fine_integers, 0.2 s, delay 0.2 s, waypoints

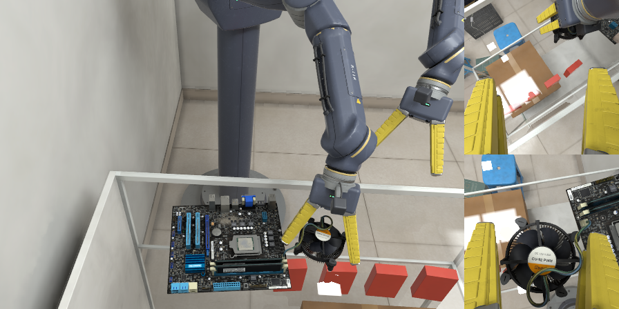R 837 -276 26, 35 -39 -85, -75 -67 0, 110. L 799 -61 149, 33 -57 -75, -86 -50 0, 110. Camera 1157 -669 747, -63 36 -69, 48 88 2
83668,-27612,2603,25780,-11541,7370,11020,79862,-6118,14925,22997,-13251,8620,11011

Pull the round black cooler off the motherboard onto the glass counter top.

83667,-27616,8603,25774,-11492,7305,11020,79766,-6297,14925,23041,-13246,8562,7004
